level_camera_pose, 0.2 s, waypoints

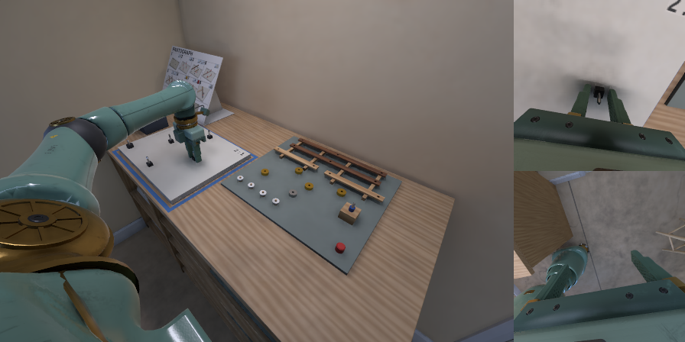R 536 212 -201, 0 100 0, 73 0 -69, 110. L -217 428 604, 0 100 0, 72 0 -69, 32. Base. Camera 1310, 0 63 77, 100 0 0
R634553200500600500573500431110 L446607401500600500572500431032 B500500500

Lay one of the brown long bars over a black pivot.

L446602401500600500572500431032
